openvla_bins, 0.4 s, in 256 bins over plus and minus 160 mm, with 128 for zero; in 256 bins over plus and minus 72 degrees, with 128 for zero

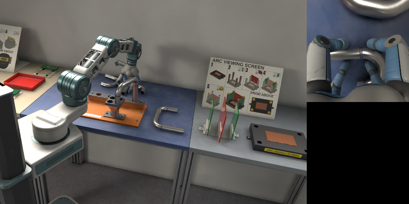R -162 -90 1746, -19 87 46, 88 -5 46, 59, tips 0 -40 158, 40 0 157, 0 38 157, -40 0 158. Base. Camera 1695, 9 -86 -50

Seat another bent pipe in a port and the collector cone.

128 128 128 128 128 128 80 128 133 128 125 128 129 128 123 128 133 128 128 128 128 128
